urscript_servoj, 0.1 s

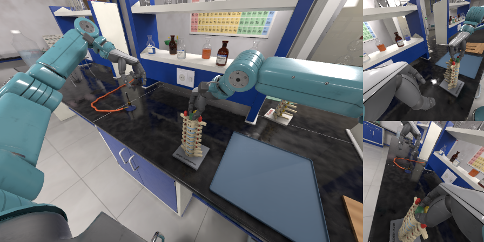R joints 109 7 -93 84 89 -52 48, 475 137 261, -16 22 -96, 77 64 2, 6, tips 15 32 124, 18 61 125, 7 45 63. L joints 96 59 -61 57 116 -97 -19, 501 398 327, -27 -38 -88, -82 57 0, 29, tips 15 -16 125, 15 -77 126, 7 -43 74. Torso joints 362. Base. Head 23 40. Camera 128 34 528, 71 30 -64, 40 -92 0
servoj([1.9004, 0.1216, -1.6160, 1.4713, 1.5500, -0.9076, 0.8354]) # right
rq_move(239) # right
set_thumb([0.015, 0.032, 0.124]) # right
set_index([0.018, 0.061, 0.125]) # right
set_middle([0.007, 0.045, 0.063]) # right
servoj([1.6837, 1.0371, -1.0634, 0.9886, 2.0245, -1.6919, -0.3345]) # left
rq_move(179) # left
set_thumb([0.015, -0.016, 0.125]) # left
set_index([0.015, -0.077, 0.126]) # left
set_middle([0.007, -0.043, 0.074]) # left
set_torso([0.362])
set_base([0.000, 0.000, 0.0000])
set_head([0.4073, 0.6934])

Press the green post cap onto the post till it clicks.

servoj([1.8904, 0.1225, -1.6216, 1.4751, 1.5375, -0.8962, 0.8411]) # right
rq_move(255) # right
set_thumb([0.017, 0.055, 0.115]) # right
set_index([0.019, 0.038, 0.115]) # right
set_middle([0.007, 0.044, 0.063]) # right
servoj([1.6841, 1.0346, -1.0638, 0.9823, 2.0237, -1.6934, -0.3380]) # left
rq_move(178) # left
set_thumb([0.015, -0.017, 0.125]) # left
set_middle([0.007, -0.044, 0.073]) # left
